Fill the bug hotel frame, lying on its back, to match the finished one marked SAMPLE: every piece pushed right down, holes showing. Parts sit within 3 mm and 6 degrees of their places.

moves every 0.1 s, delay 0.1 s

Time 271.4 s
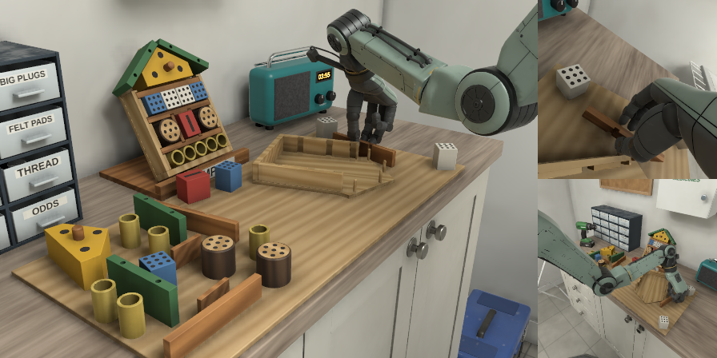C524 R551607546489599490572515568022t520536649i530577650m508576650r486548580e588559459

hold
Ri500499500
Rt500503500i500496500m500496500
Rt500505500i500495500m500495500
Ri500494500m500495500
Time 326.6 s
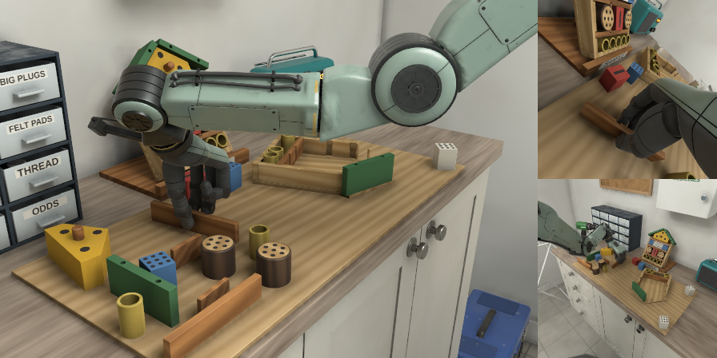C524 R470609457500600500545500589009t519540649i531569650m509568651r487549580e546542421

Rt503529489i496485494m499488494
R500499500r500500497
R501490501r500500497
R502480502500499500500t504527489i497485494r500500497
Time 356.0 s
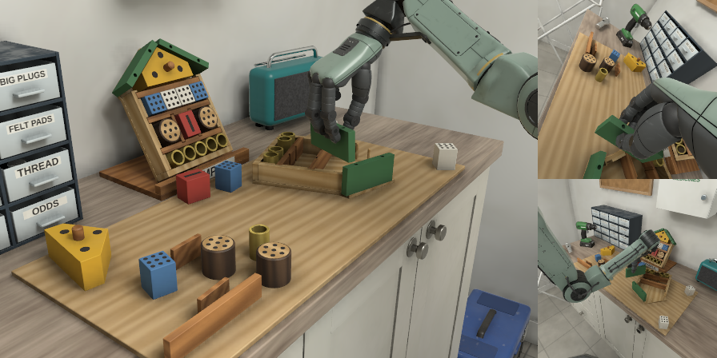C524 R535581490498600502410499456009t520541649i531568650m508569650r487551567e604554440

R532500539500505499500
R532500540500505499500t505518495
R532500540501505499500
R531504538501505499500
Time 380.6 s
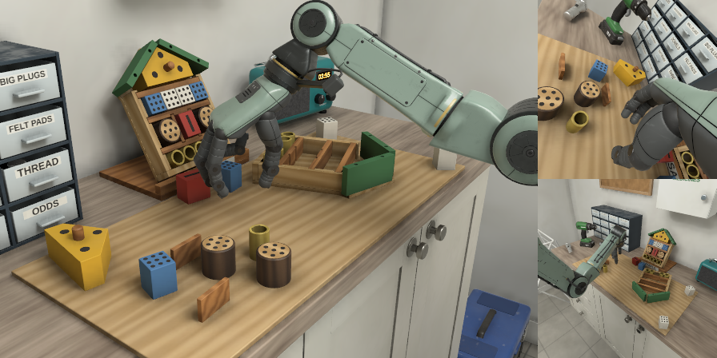C524 R489592451499600506406501467053t519521648i531592650m508593650r487548580e590565427

R469500460497488500500
R469500461497489500500
R468499461498490500500
R468500461498490500500
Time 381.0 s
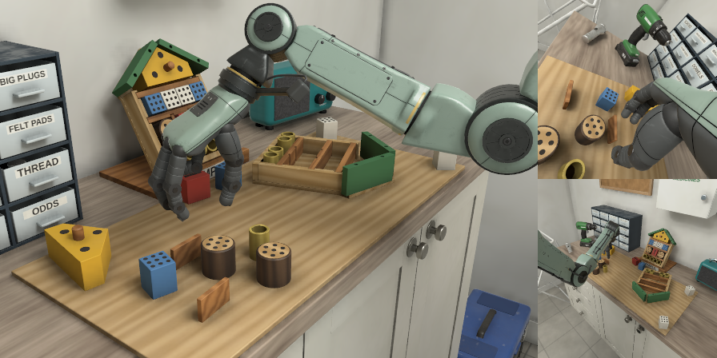C524 R476592433500600503413501451053t519521648i531592650m508593650r487548580e579560425

R471502464498492500500
R475505470498494500500
R482509478499496501500
R490512488499497501500
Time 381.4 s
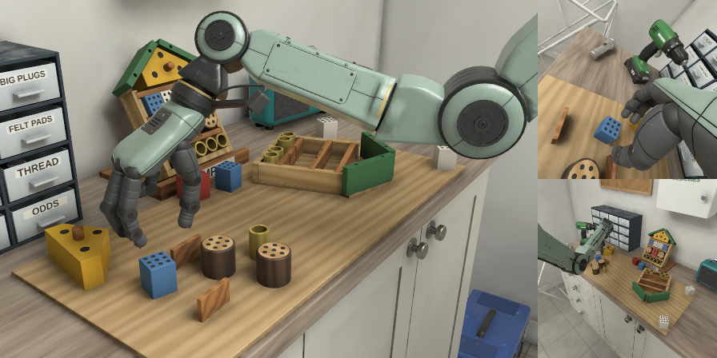C524 R463594417501600500420501440053t519521648i531592650m508593650r487548580e567552420

R496510495
R499505499
hold
hold
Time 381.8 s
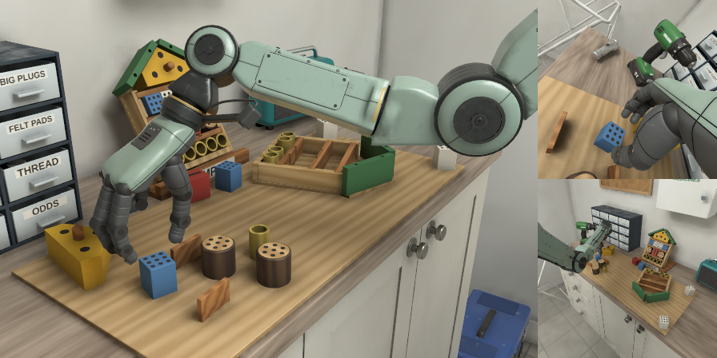C524 R462597415500600500421500439053t519521648i531592650m508593650r487548580e566552420

hold
R502506498
R503512496
R503513496
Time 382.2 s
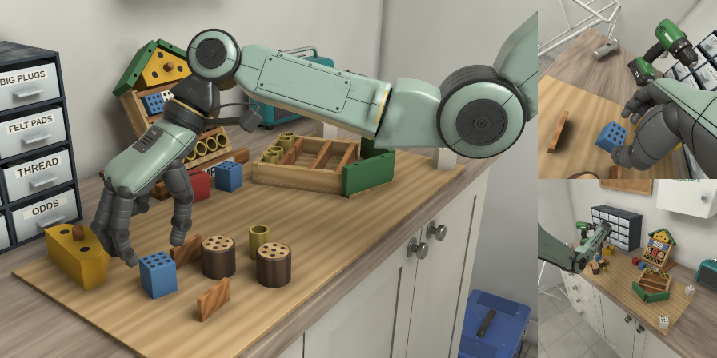C524 R463599414500600500421500439053t519521648i531592650m508593650r487548580e567552420

R502511498
R501507499
hold
hold
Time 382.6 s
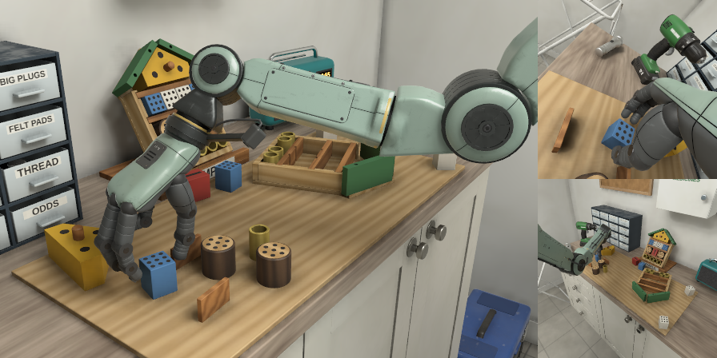C524 R464603413500600500421500439053t519521648i531592650m508593650r487548580e569553419

Rt500502500i500498500m500499500
Rt500505500i500495500m500495500
hold
Rt500504500i500495500m500495500
Rt500503500i500495500m500495500
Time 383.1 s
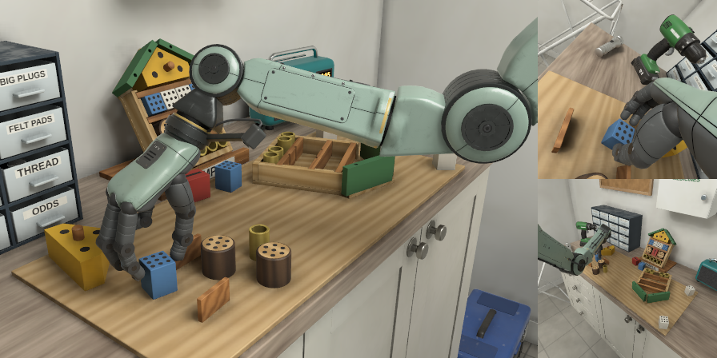C524 R464603413500600500421500439043t519525648i531587650m508588650r487548580e569553419

Rt500503500i500495500m500495500
Rt500503500i500495500m500495500
Rt500503500i500495500m500495500
R500498500t500498500i499500500m500495500
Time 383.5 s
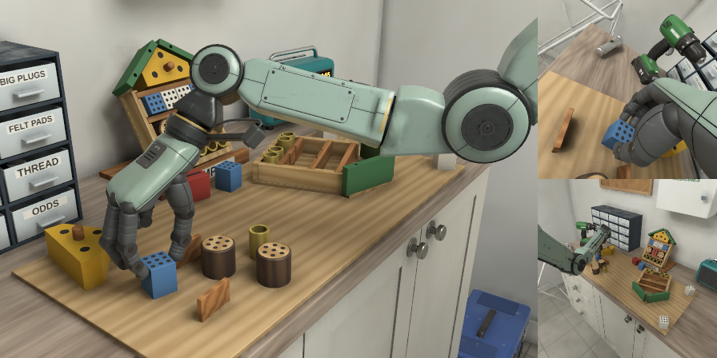C524 R464603413500600500421500439036t519527649i531582650m508582650r487548580e569553419

R500490500t501507499i499497499m500498499r500500499
R501480501t501517496i499494498m500495497r500500496
R503468504501501500500t502525494i499490497m500492496
R508461510500503500500t502522495r500500496
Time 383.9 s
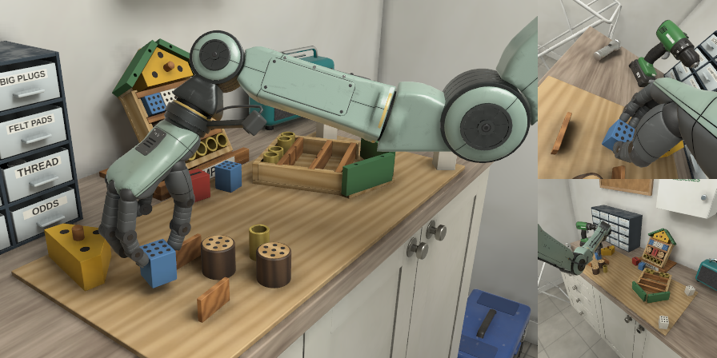C524 R464597414500600500420500439033t520529648i531581650m508581649r487548577e568553419

R516466521500505500500i499488497m499490497r500500497
R524477532500507499500r500500497
R529487538499510499500r500501497
R531494540499511500500r500501497
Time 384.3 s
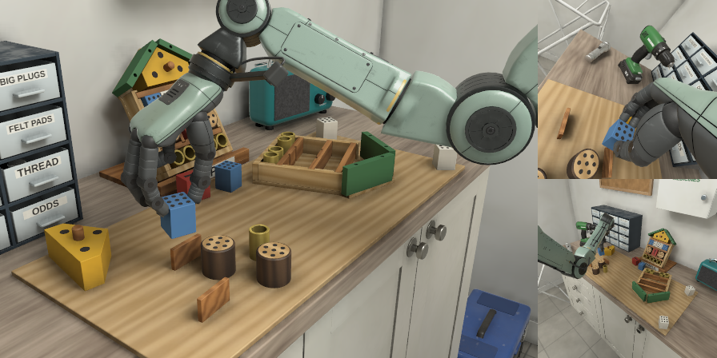C524 R472583425499600500415499447033t520529648i531581649m508581649r487548573e572555422

R532499540500512499500
R531501540500513499500r500501497
R531501541500513499500
R531501541500513499500
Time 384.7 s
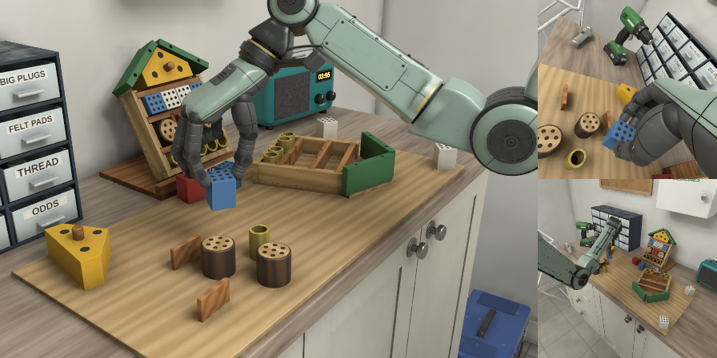C524 R485583443499600499407499464033t520529648i531581649m508581649r487550569e582561427

R531500541500514499500r500501498
R532501541500515499500
R531500541501514499500
R531501540501514499500
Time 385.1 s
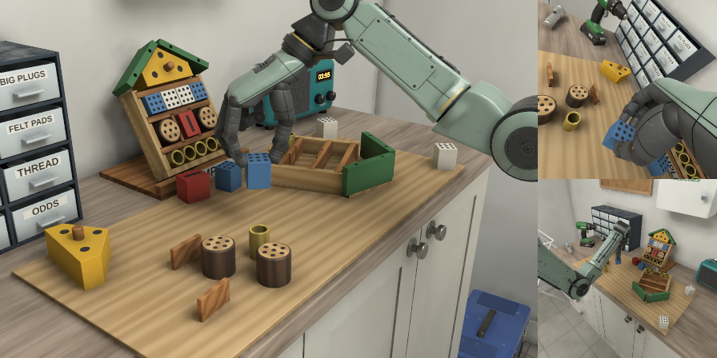C524 R500583464499600499401499488033t520529648i531581649m508581649r487551567e593565431

R531500540500514499500
R531500540500514499500
R531500541501513500500
R531500541501512500500
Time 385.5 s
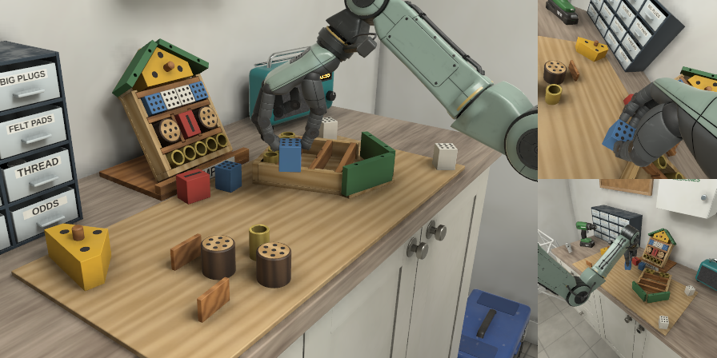C524 R511583480499600499400499507033t520529648i531581649m508581649r487551567e598566433

R530501539500511499500
R529504538500510499500
R525509533501509500500
R519513525501506500500
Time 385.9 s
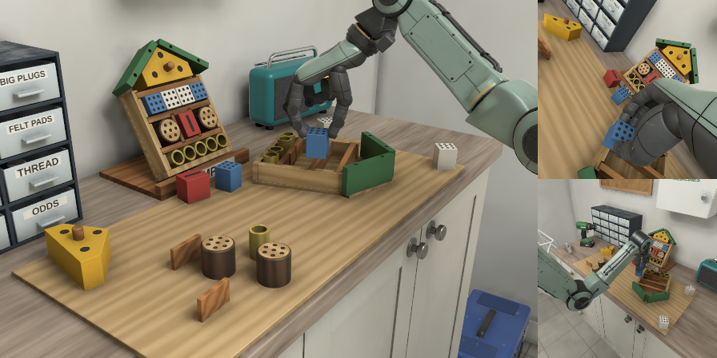C524 R524584498499600499403499523033t520529648i531581649m508581649r487551567e603567437

R511515515500503499500
R505514507500502499500
R502509502
R501503500501500500500
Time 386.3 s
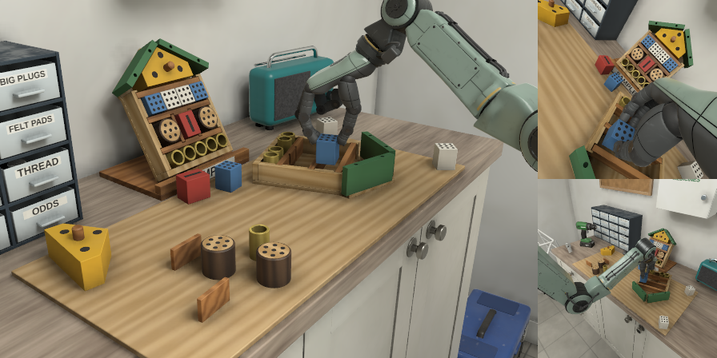C524 R528590504500600499404500528033t520529648i531581649m508581649r487551567e606567438

hold
hold
R500500500499500500500
R500500500497501501500
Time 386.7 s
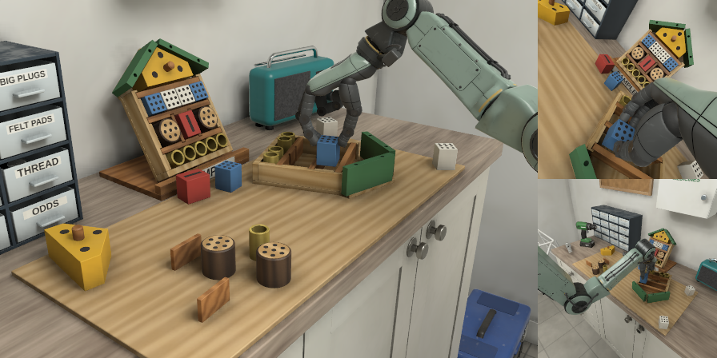C524 R528590504500600499404500528033t520529648i531581649m508581649r487551567e607567438

R500502500496501502500
R500504500
R500505500
R500506500
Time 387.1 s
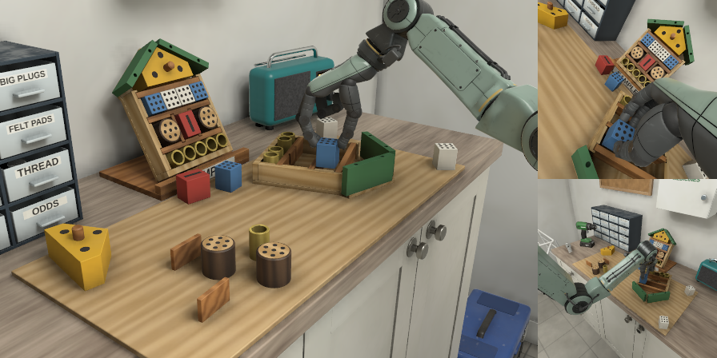C524 R528592504498600495404499529033t520529648i531581649m508581649r487551567e607567438

R499505499
R499505499
R500505499
R500505499
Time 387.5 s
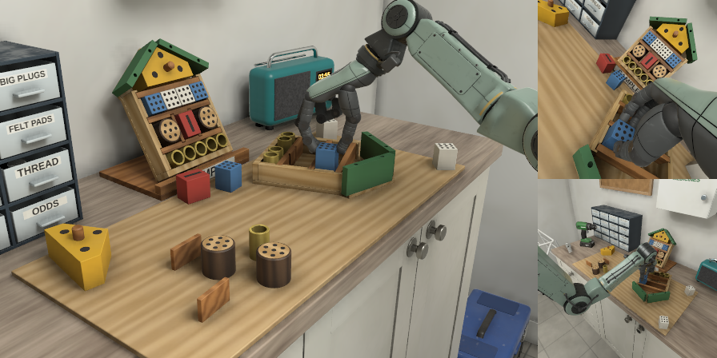C524 R528594503498600495404499529033t520529648i531581649m508581649r487551567e607568438

R500506499
R500506499
R500505499
R500505500
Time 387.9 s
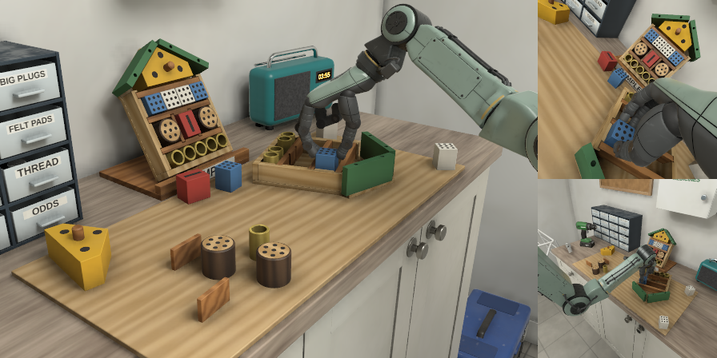C524 R528597503498600495404499529033t520529648i531581649m508581649r487551567e608568437

R500506500t502522494m500491497r500501500
R500506500
R500505500
hold
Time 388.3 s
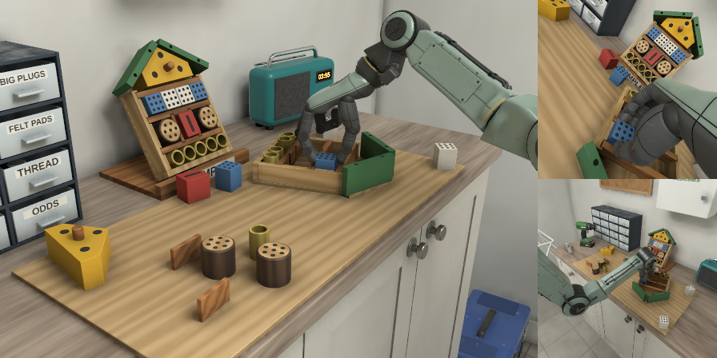C524 R528600503498600495404499529033t520529648i531581649m508581649r487552567e608568436

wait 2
Rt501511498i499494499m500495499
Rt500499500i500499500m500499500
Ri500501500m500501500
hold
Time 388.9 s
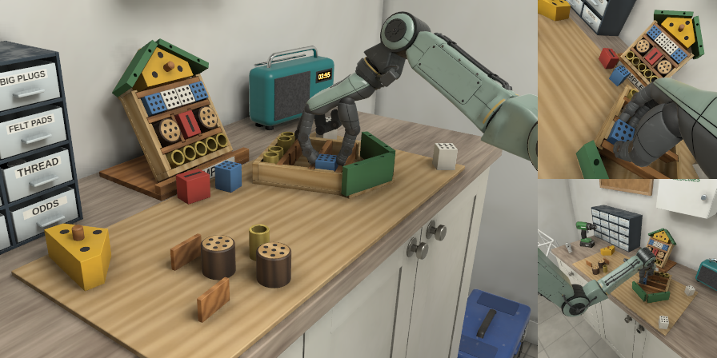C524 R528600503498600495404499529034t519528649i531581650m508582650r487552567e609568436

Rt500501500i500501500m500501500
Rt500499500i500501500m500501500
Rt500496500i500505500m500505500r500500501
Rt500495500i500506500m500506500r500498505
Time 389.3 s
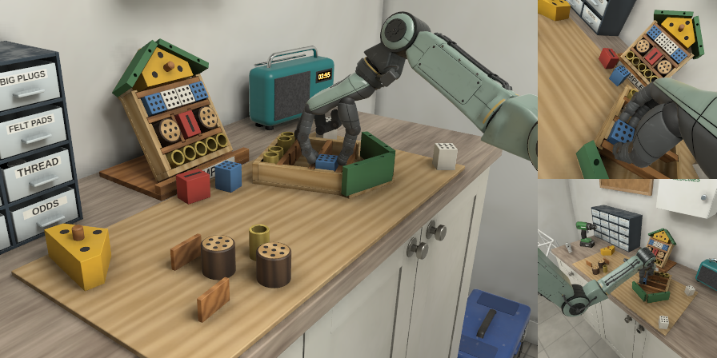C524 R528600503498600495404499529038t519526649i531583650m508583650r487552567e609568436

Rt500497500r500499506
Rr500499506
R500495499t500502500i500499500m500499500r500499506
R500487499r500498505
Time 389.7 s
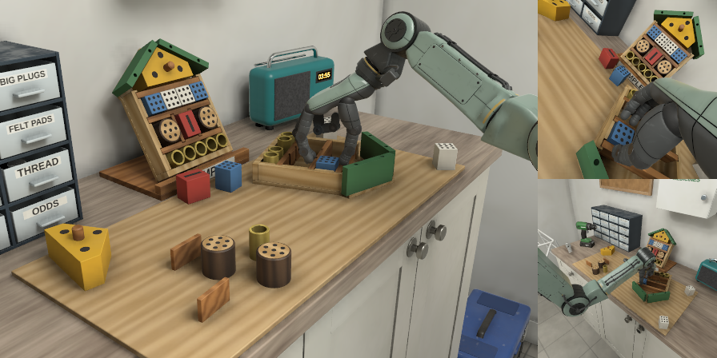C524 R528599503498600495404499529046t519523649i531588650m508589650r487550575e608568436

R495480491r500498505
R489478478
R484483466
R480490459501500499500
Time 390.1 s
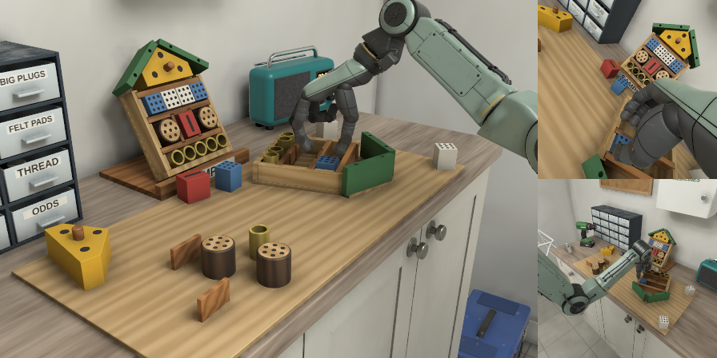C524 R525591496498600496404499529044t519525649i531587650m508588650r487548580e607568435

R478496456
R478499455
R478500456501499500500
R478500456
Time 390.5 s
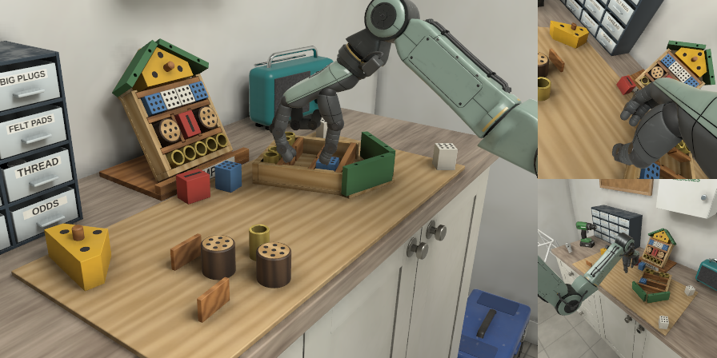C524 R516589477499600497404500529044t519525649i531587650m508588650r487548580e607570427

R478500456501500500500
R479500456
R479501456
R479502457500500500500
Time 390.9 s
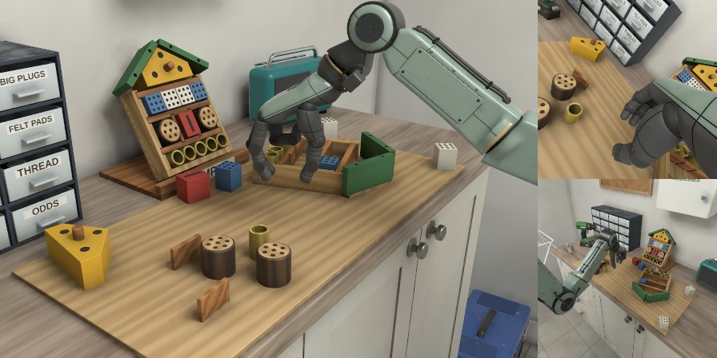C524 R507589457499600499404500529044t519525649i531587650m508588650r487548580e606571419

R481506462501500499500
R484511469
R489514478
R495515488
